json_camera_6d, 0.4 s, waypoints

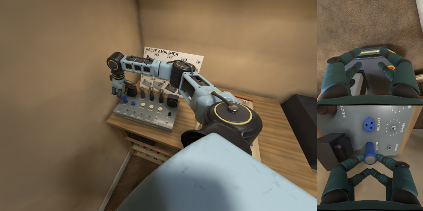R -235 -70 660, -18 61 77, -32 71 -63, 21, tips 18 -18 130, 19 19 130, -19 5 126, -19 -5 126. L -215 866 556, 7 69 72, -60 -55 58, 40, tips 19 28 131, 19 -28 131, -19 -28 131, -19 27 131. Base. Head -47 50. Camera 1400, 0 -64 -77
{"right": {"position": [-0.235, -0.070, 0.660], "rotation": [0.929, 0.365, -0.064, -0.322, 0.707, -0.629], "gripper": 0.021, "thumb": [0.018, -0.018, 0.130], "index": [0.019, 0.019, 0.130], "middle": [-0.019, 0.005, 0.126], "ring": [-0.019, -0.005, 0.126]}, "left": {"position": [-0.215, 0.866, 0.556], "rotation": [-0.797, 0.474, -0.375, -0.600, -0.546, 0.585], "gripper": 0.040, "thumb": [0.019, 0.028, 0.131], "index": [0.019, -0.028, 0.131], "middle": [-0.019, -0.028, 0.131], "ring": [-0.019, 0.027, 0.131]}, "base": [0.000, 0.000, 0.000], "head": [-0.822, 0.874]}

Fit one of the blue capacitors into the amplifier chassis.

{"right": {"position": [-0.236, -0.070, 0.661], "rotation": [0.929, 0.364, -0.061, -0.319, 0.708, -0.630], "gripper": 0.034, "thumb": [0.019, -0.027, 0.131], "index": [0.019, 0.027, 0.131], "middle": [-0.019, 0.018, 0.129], "ring": [-0.019, -0.018, 0.128]}, "left": {"position": [-0.216, 0.866, 0.556], "rotation": [-0.797, 0.474, -0.375, -0.600, -0.545, 0.586], "gripper": 0.040, "thumb": [0.019, 0.028, 0.131], "index": [0.019, -0.028, 0.132], "middle": [-0.019, -0.028, 0.132], "ring": [-0.019, 0.028, 0.132]}, "base": [0.000, 0.000, 0.000], "head": [-0.822, 0.874]}
